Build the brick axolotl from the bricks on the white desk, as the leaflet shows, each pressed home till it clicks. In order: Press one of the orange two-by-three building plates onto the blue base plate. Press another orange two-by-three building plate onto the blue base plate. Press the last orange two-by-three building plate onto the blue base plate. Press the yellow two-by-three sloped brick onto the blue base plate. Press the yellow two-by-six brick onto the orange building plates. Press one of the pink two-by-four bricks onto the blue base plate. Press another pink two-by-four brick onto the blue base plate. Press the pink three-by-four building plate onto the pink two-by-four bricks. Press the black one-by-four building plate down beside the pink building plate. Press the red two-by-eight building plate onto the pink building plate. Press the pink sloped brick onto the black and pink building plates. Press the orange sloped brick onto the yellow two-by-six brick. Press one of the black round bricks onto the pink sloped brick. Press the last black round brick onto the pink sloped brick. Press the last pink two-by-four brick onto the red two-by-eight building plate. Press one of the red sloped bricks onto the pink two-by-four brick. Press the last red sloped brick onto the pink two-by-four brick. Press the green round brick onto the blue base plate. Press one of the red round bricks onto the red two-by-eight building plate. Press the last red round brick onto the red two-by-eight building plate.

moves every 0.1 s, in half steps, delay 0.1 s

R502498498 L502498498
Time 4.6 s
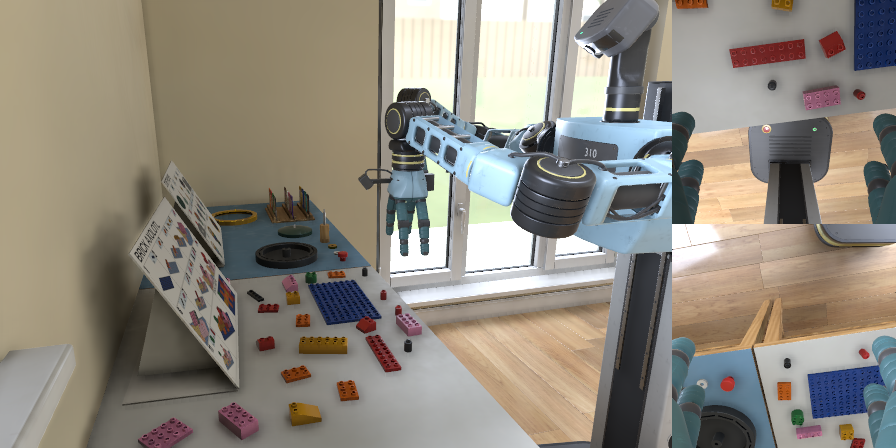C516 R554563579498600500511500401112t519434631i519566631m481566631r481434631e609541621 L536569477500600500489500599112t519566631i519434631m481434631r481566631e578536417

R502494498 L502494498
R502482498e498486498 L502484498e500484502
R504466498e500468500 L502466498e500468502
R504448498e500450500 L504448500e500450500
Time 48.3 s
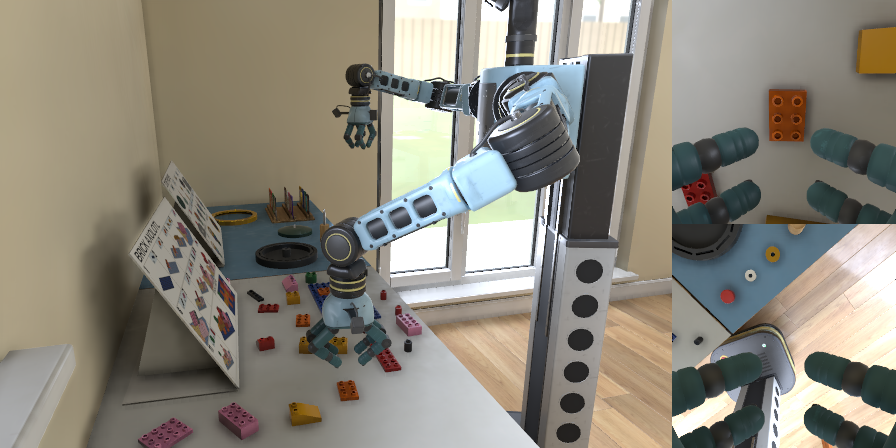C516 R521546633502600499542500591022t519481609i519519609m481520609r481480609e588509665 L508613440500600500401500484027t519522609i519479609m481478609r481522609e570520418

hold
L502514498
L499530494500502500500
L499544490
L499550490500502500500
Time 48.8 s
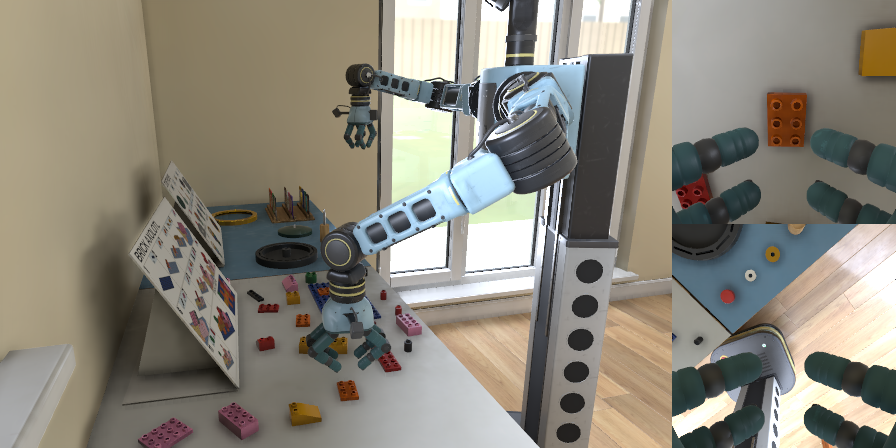C516 R521546633502600499542500591022t519481609i519519609m481520609r481480609e588509665 L508617439500600500401500485027t519522609i519479609m481478609r481522609e569521419

L501548492
L502542496
L502530498
L502520500t500495500i500505500m500505500r500495500
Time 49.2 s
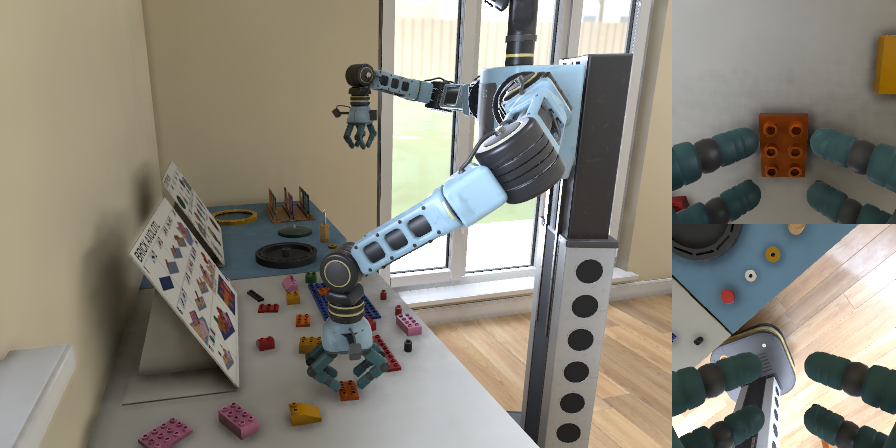C516 R521546633502600499542500591022t519481609i519519609m481520609r481480609e588509665 L508624438500600500401500485027t519522609i519479609m481478609r481522609e566525420

hold
L502506500t500495500i500505500m500505500
L502504500t500495500i500505500m500505500r500495500
L502504500t500495500i500505500m500505500r500495500
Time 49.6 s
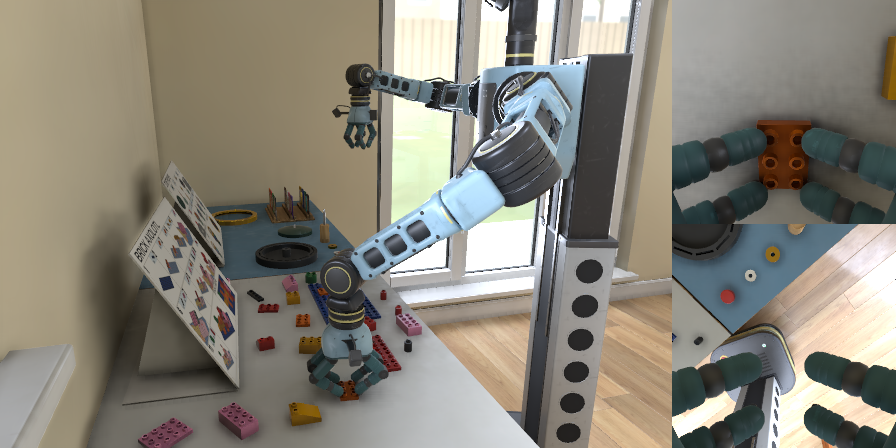C516 R521546633502600499542500591022t519481609i519519609m481520609r481480609e588509665 L508626438500600500401500485016t519516609i519484609m481483609r481517609e566525421

Lt500501500i500499500m500499500
Lt500499498i500503498m500502498r500499498
L502500500t500498498i500504497m500504497r500497497
L502494500r500497498
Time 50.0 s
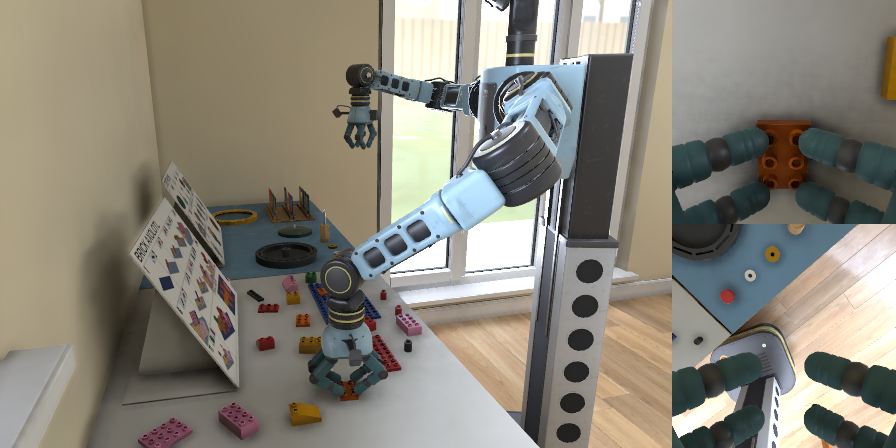C516 R521546633502600499542500591022t519481609i519519609m481520609r481480609e588509665 L508626438500600500401500485015t519515608i519484608m481484608r481515608e566525421

L502486500t500497499
L502478500i500505498m500505498r500496498
L502472500t500496498i500506497m500506497r500495497
L500468500r500494497
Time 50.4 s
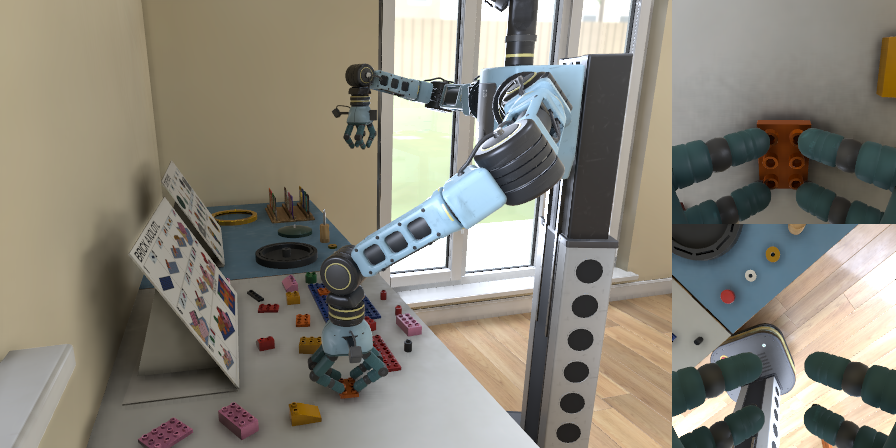C516 R521546633502600499542500591022t519481609i519519609m481520609r481480609e588509665 L508623438500600500401500485014t519515609i519485609m481485609r481515608e567524420

L500468500
L500472502t500495497i500508496m500508496r500493496
L502482500
L502490500t500494496i500509494m500509494r500492494
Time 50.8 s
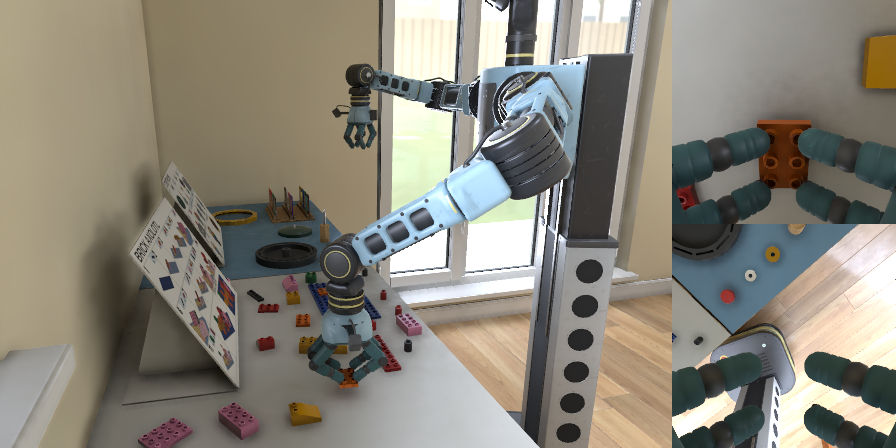C516 R521546633502600499542500591022t519481609i519519609m481520609r481480609e588509665 L507619438500600500401500485014t519515609i519485609m481485609r481515609e568522419

hold
Lt500493496i500510493m500510493r500490494
hold
Lt500493495i500511492m500511492r500490493
L503496506
L503490512500502500500
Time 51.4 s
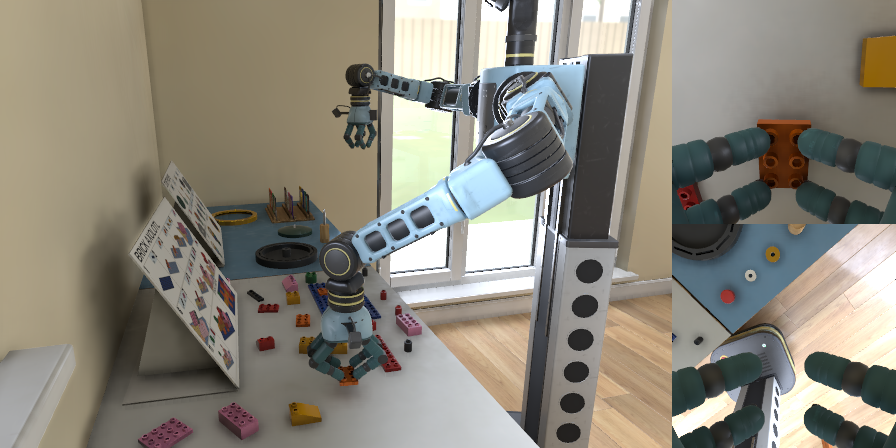C516 R521546633502600499542500591022t519481609i519519609m481520609r481480609e588509665 L507618438500600500401500485014t519515609i519485609m481485609r481515609e569522419

L505484526500506500500
L507484542500512500500
L507486560500518500500
L507488576500526500500
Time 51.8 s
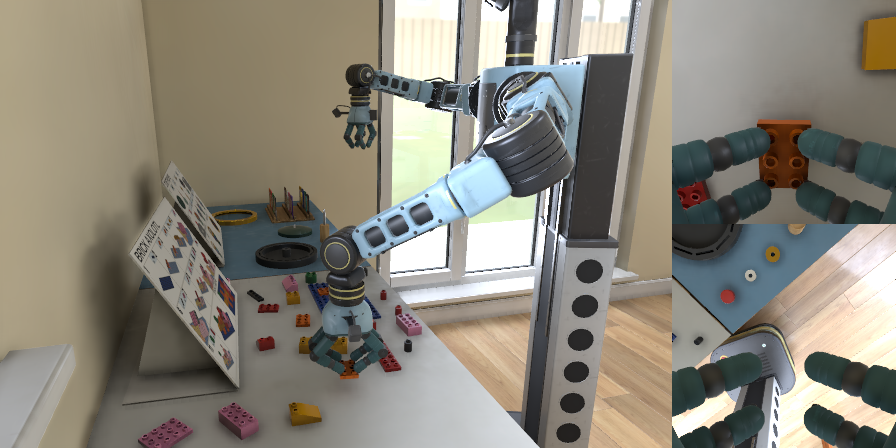C516 R521546633502600500542500591022t519481609i519519609m481520609r481480609e588509665 L508616442500600500401500489014t519515608i519485609m481485609r481515609e568522419

L504490588500534500500
L505492598500542500500e464510520
L506494604500548500500
L508494606502552500500
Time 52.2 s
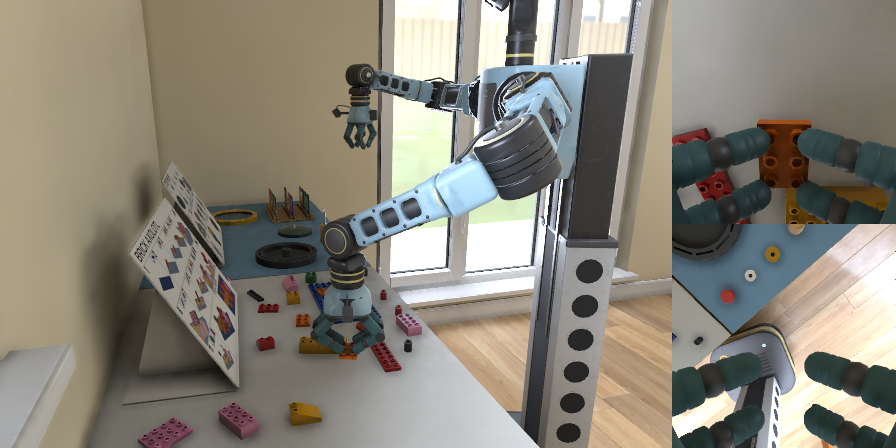C516 R521546633502600500542500591022t519481609i519519609m481520609r481480609e588509665 L508615457500600500400500509014t519515608i519485609m481485609r481515609e563523421

L510494606502556500500
L510492604502558500500
L510492604500560500500
L510492606500562500500
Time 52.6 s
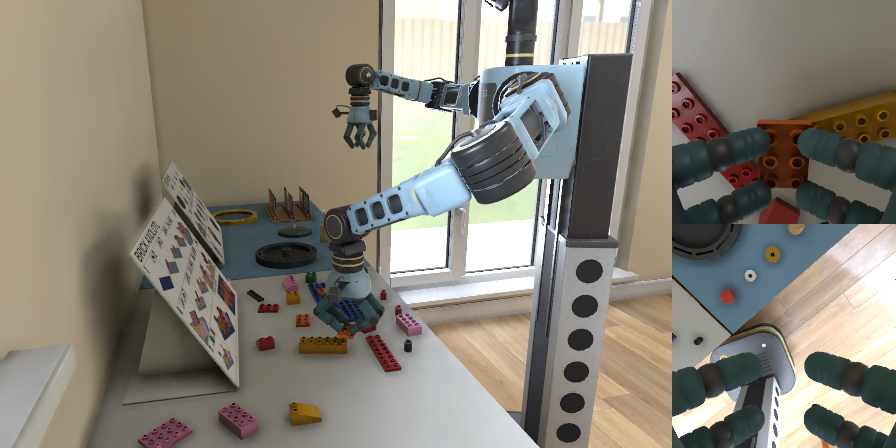C516 R521546633502600500542500591022t519481609i519519609m481520609r481480609e588509665 L509614474500600500408500540014t519515608i519485609m481485609r481515609e557527427

L512494605500562500500
L512494605502562500500
L512494605502562502500
L510496606502560502500
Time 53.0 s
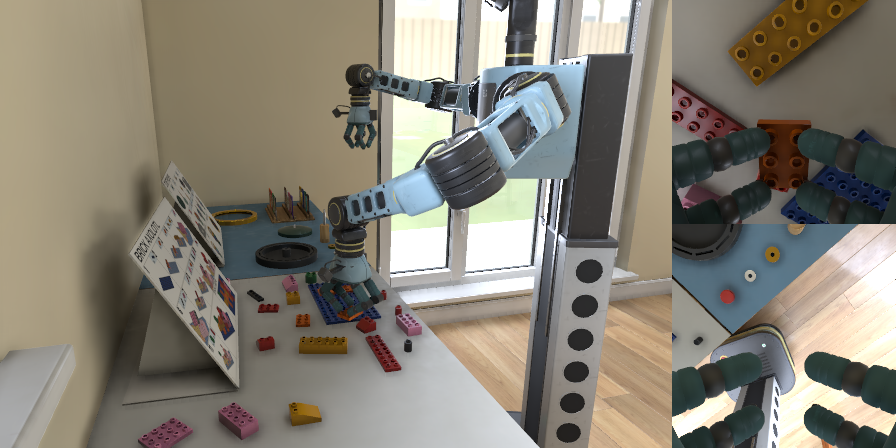C516 R521546633502600500542500591022t519481609i519519609m481520609r481480609e588509665 L510613492500600500429500570014t519515608i519485609m481485609r481515609e549530435

L508498608500556502500
L506500608500552500500e448514578
L508500604500548500500
L507498598502542500500
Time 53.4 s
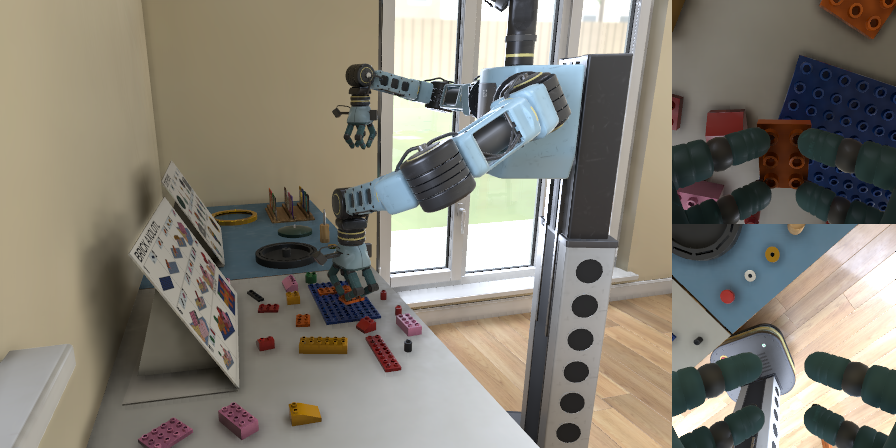C516 R521546634502600500542500591022t519481609i519519609m481520609r481480609e588508665 L511613510500600500455500589014t519515608i519485609m481485609r481515609e540533447

L510502587502534502500
L509508576502526502500
L509514557500518502500
L506518538
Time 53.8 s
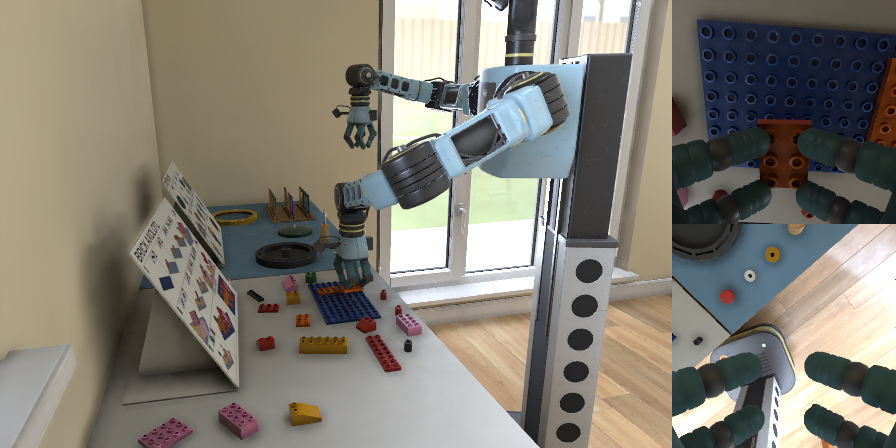C516 R521546634502600499542500591022t519481609i519519609m481520609r481480609e588508665 L512614525500600500473500596014t519515608i519485609m481485609r481515609e536535457

L504524520
L501534508502500500500
L502536502
L502532500
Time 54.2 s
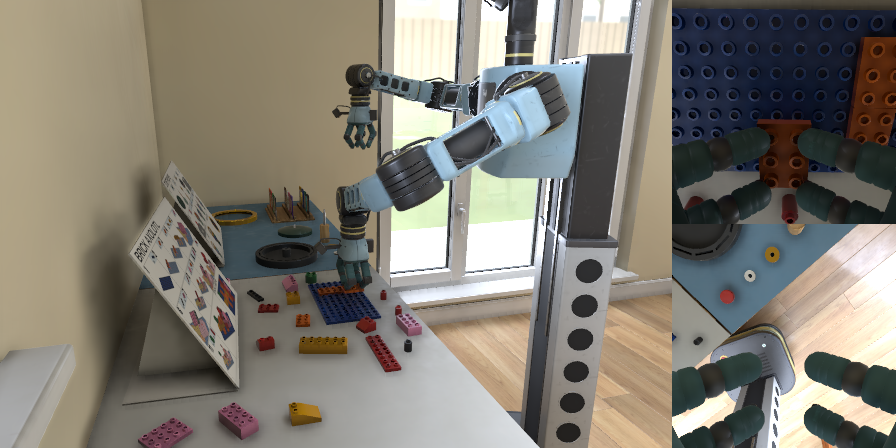C516 R521546634502600499542500591022t519481609i519519609m481520609r481480609e588508665 L512618529500600500475500597014t519515608i519485609m481485609r481515609e536538461

L502522498
hold
hold
hold
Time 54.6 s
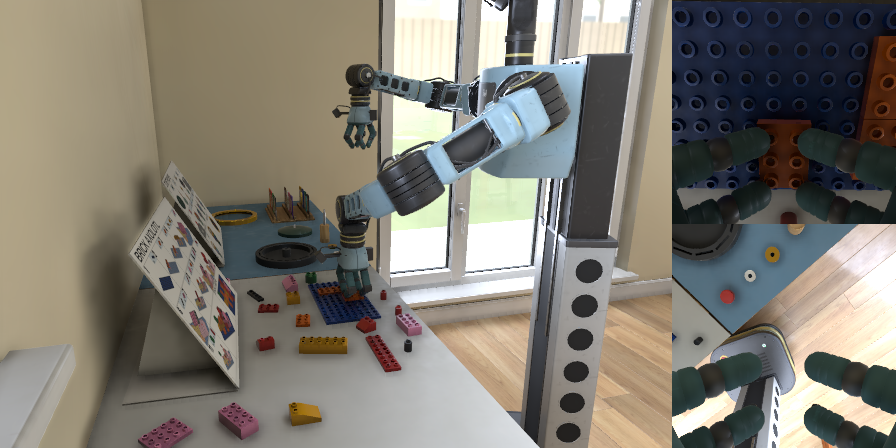C516 R521547634502600499542500591022t519481609i519519609m481520609r481480609e588508665 L512622529500600500475500597014t519515608i519485609m481485609r481515609e536539462

hold
hold
hold
L504500498
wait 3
L502500500498502498500
L502502502496502498500t500493496i500512491m500512491r500490494
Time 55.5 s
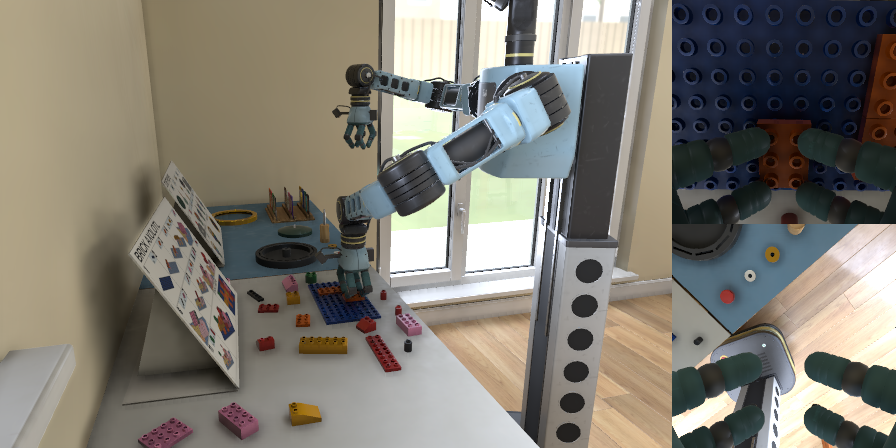C516 R521547634502600499542500591022t519481609i519519609m481520609r481480609e588508665 L512622528500600501475500597014t519515608i519485609m481485609r481515609e536539462

L502504502
L502506502
L500506500
L498504500
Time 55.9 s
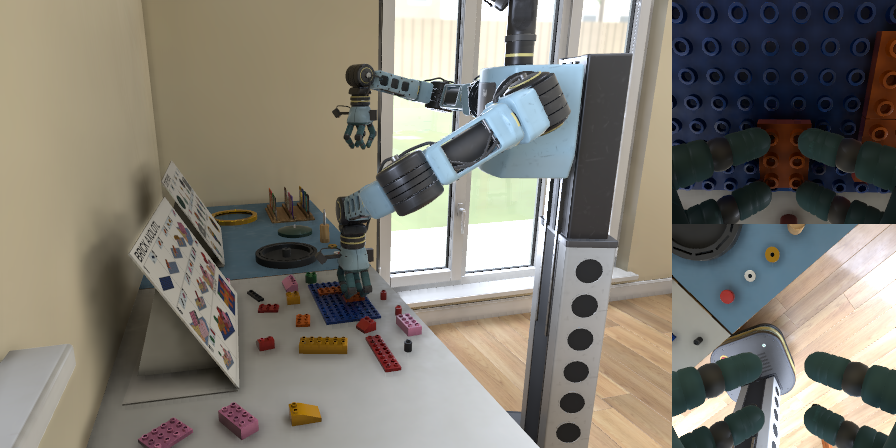C516 R521547634502600499542500591022t519481609i519519609m481520609r481480609e588508665 L512623529501600499476502597014t519515609i519485609m481485609r481515609e536540463

L496502498
L495502494
L497502494
L503500494
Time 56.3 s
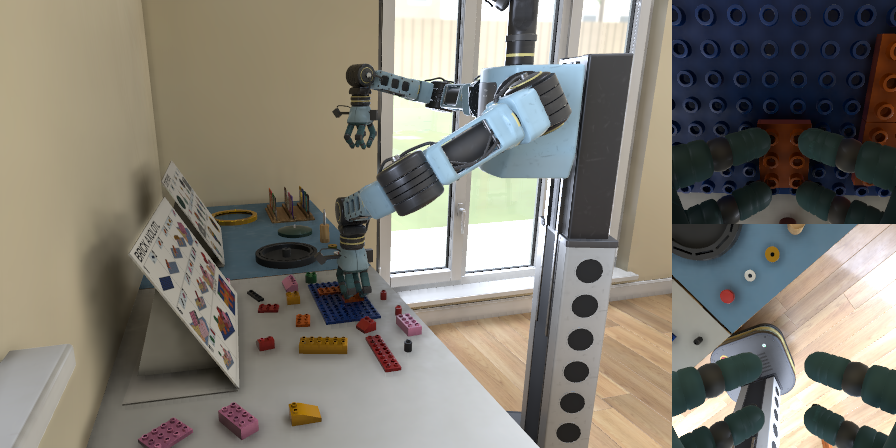C516 R521547634502600499542500591022t519481609i519519609m481520609r481480609e588508665 L512623529501600499476502597014t519515609i519485609m481485609r481515609e536540463

hold
L506500499
L502504500
L500510500
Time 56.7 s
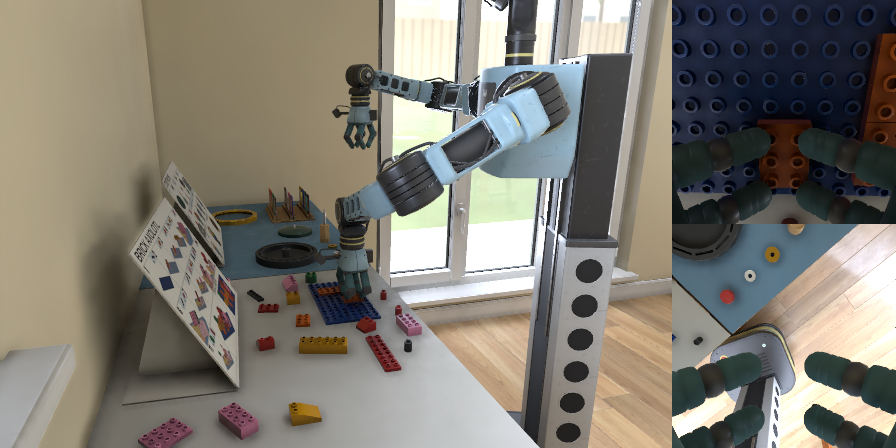C516 R521546634502600499542500591022t519481609i519519609m481520609r481480609e588508665 L512623529501600499476501597014t519515609i519485609m481485609r481515609e536540463

L500516500
L500520500
L500524500
L500526498i500511493m500511493r500489493
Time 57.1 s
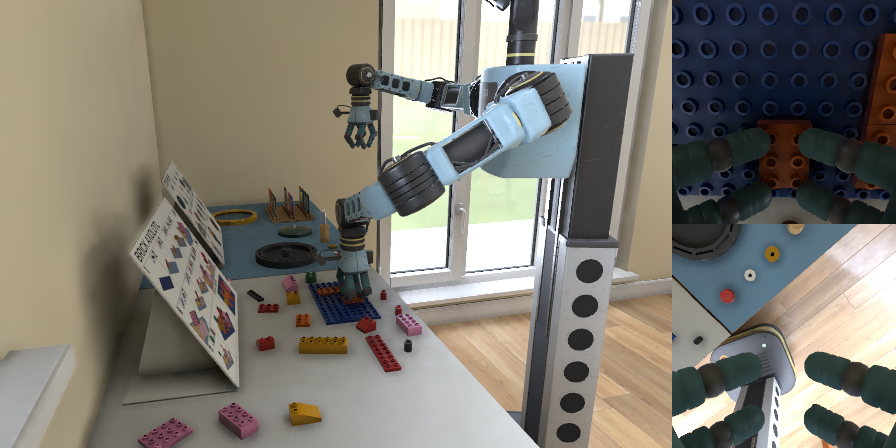C516 R521546634502600499542500591022t519481609i519519609m481520609r481480609e588508665 L512624529501600499476501597014t519515608i519484608m481485609r481515609e536540464

hold
hold
L500514498
L500504498
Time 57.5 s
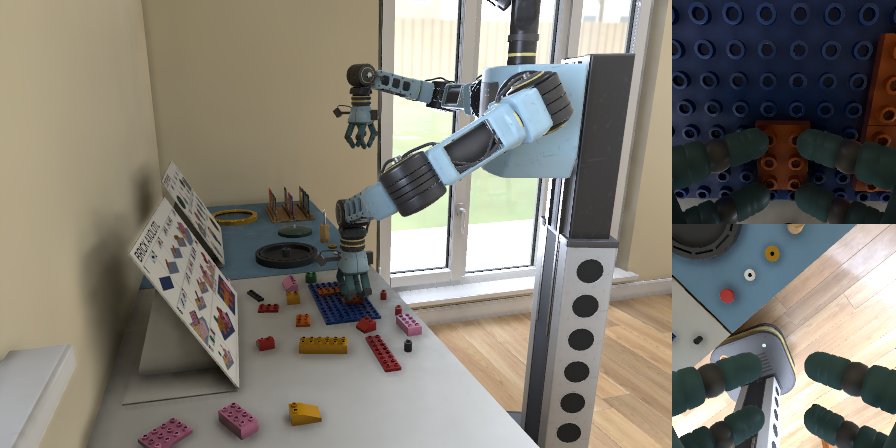C516 R521546634502600499542500591022t519481609i519519609m481520609r481480609e588508665 L512624529500600499476501597014t519514607i519484608m481484608r481514608e536540464

L500498498
L500494498
L502494498
hold
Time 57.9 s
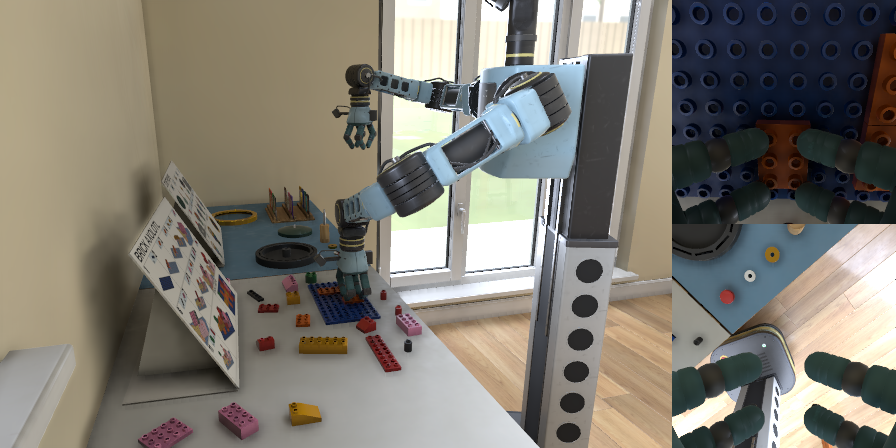C516 R520547634502600499542500591022t519481609i519519609m481520609r481480609e588509665 L512624529501600499476502597014t519515608i519484609m481484609r481515608e536540463

hold
hold
hold
hold
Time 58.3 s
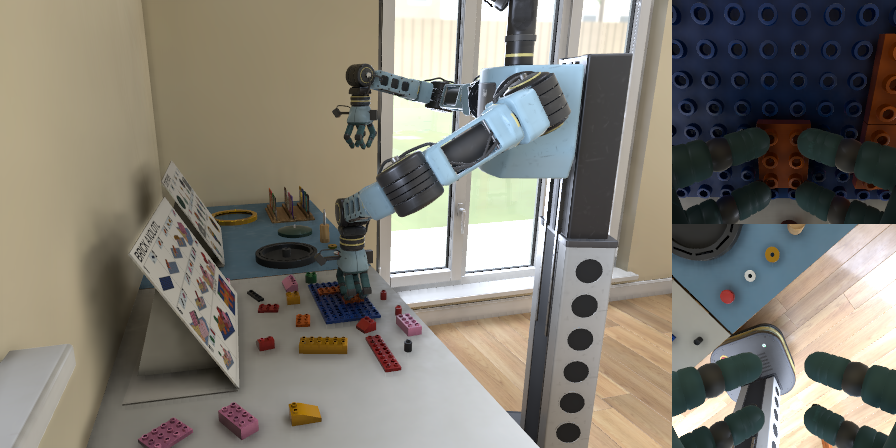C516 R521546634502600499542500591022t519481609i519519609m481520609r481480609e588508665 L512623529501600499476502597014t519515609i519484609m481485609r481515609e536540463

L500498498502500500500t500496497i500506496m500506496r500494496
L502496498t500500501i500500499m500500499r500501500
L502492498t500502500i500498500m500498500r500502500
L502486498502500502500t500504500i500496500m500496500r500504500
L500478498
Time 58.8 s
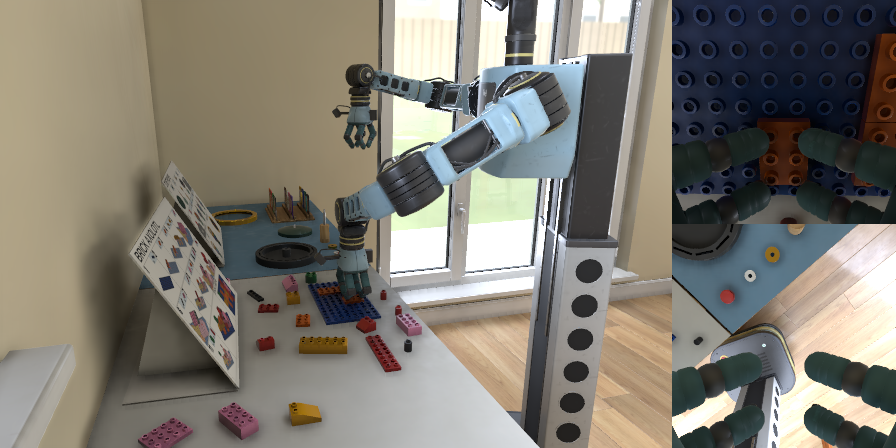C516 R521546634502600499542500591022t519481609i519519609m481520609r481480609e588508665 L512622529501600500476501597017t519517609i519483609m481483609r481517609e536539463

L500468496t500505500i500495500m500495500r500505500
L495452493500496500500r500504500
L488442485500490500500
L473448473500468500500
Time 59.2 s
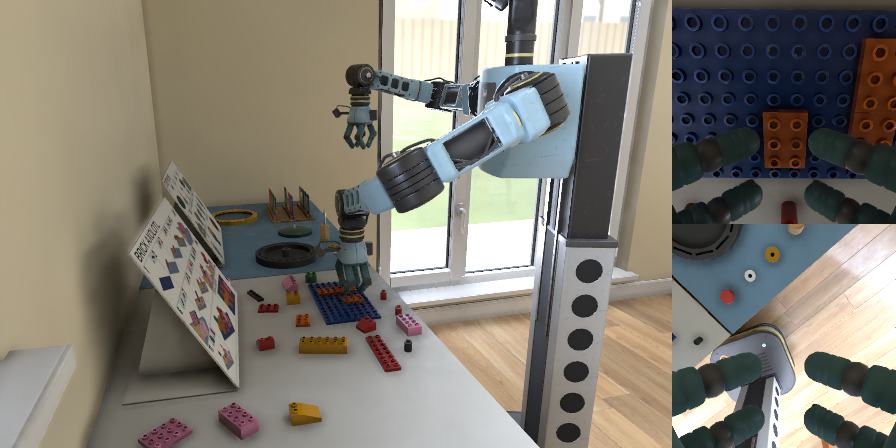C516 R521547634502600499542500591022t519481609i519519609m481520609r481480609e588508665 L511616528500600500474500597027t519521609i519478609m481479609r481521609e535537460

L458460463500444500500
L446476452500422500500
L442484448500410500500
L444490448500404500500
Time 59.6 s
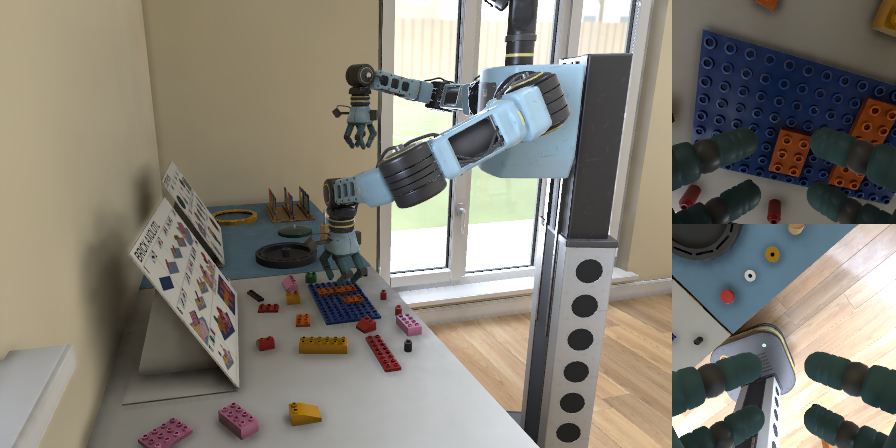C516 R521546634502600499542500591022t519481609i519519609m481520609r481480609e588508665 L503610521500600500440500580027t519522609i519478609m481478609r481522609e536535455

L444490450500402500500
L442490448498400500500
L440490448498402500500
L440496448498408500500
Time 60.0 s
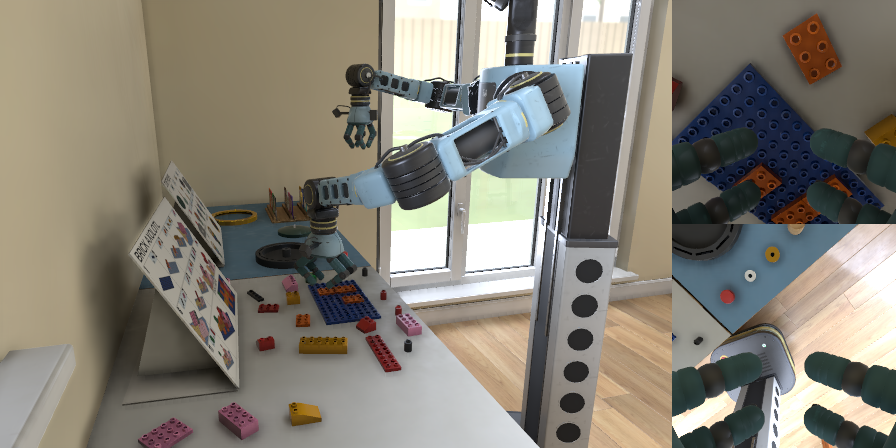C516 R521546634502600499542500591022t519481609i519519609m481520609r481480609e588508665 L494609513501600500406500535027t519522609i519478609m481478609r481522609e537535453

L442502450498420502500
L453516459500442502500
L469528471500464502500
L484526484
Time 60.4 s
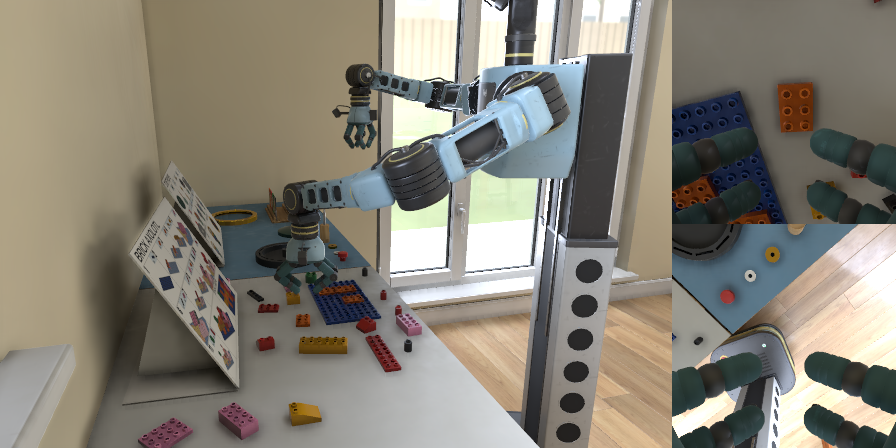C516 R521546634502600499542500591022t519481609i519519609m481520609r481480609e588508665 L485611506501600500400501497027t519522609i519478609m481478609r481522609e537535454

hold
hold
hold
hold
L500512498
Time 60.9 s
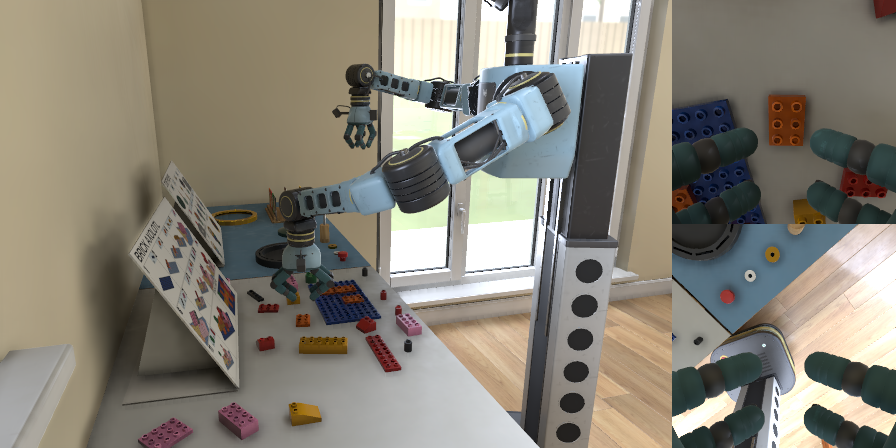C516 R521546634502600499542500591022t519481609i519519609m481520609r481480609e588508665 L484613505500600500400500495027t519522609i519478609m481478609r481522609e537536455

L498528496
L498542496
L498550496500502502500
L500546498
